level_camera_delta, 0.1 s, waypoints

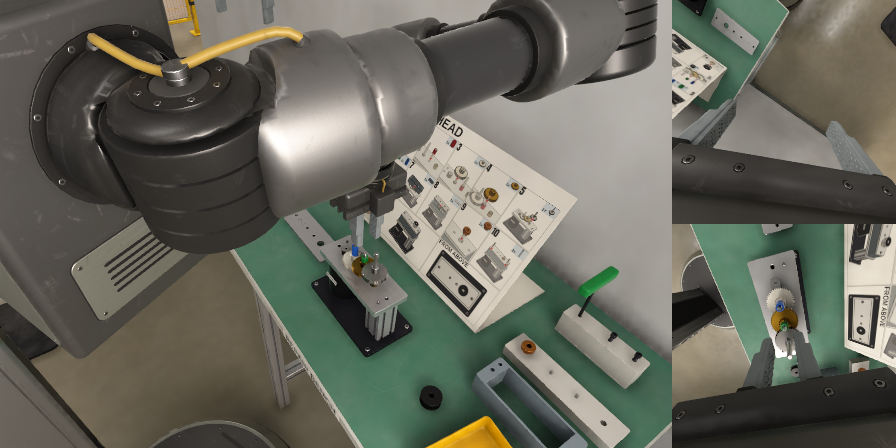R 49 526 543, 0 100 1, 84 0 54, 25. L -178 298 928, 0 100 0, -83 0 55, 110. Base. Camera 1554, 0 68 73, 100 0 0

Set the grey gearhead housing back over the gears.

R520480480499500500548 L500500500 B500500500
